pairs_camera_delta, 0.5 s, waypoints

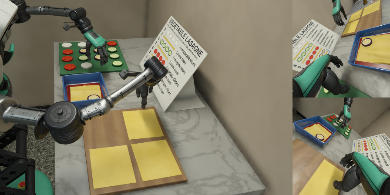R -18 8 1143, -6 82 57, -22 -57 79, 56, tips 15 11 124, 21 82 125, 4 82 125, -13 83 122, -28 84 109. L -237 -177 1409, -6 82 57, -87 -32 38, 63, tips 15 -8 124, 24 -85 125, 7 -86 125, -10 -40 66, -21 -39 59. Base. Camera 771, 6 -82 -57

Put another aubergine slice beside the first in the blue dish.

R: position x=+0 y=+0 z=+0 thumb thumb_x=+0 thumb_y=+0 thumb_z=+0 index index_x=+0 index_y=+0 index_z=+0 middle middle_x=+0 middle_y=-1 middle_z=+0 ring ring_x=+0 ring_y=+0 ring_z=+0 | L: position x=-10 y=-80 z=+138 rotation rx=-0.2 ry=+0.7 rz=+1.0 grip=+1 thumb thumb_x=+0 thumb_y=+0 thumb_z=+0 index index_x=+0 index_y=+0 index_z=+0 middle middle_x=+0 middle_y=+1 middle_z=-1 ring ring_x=+0 ring_y=+0 ring_z=+0 little little_x=+0 little_y=+0 little_z=+0 | base forward=+0 left=+0 turn_left=+0.0
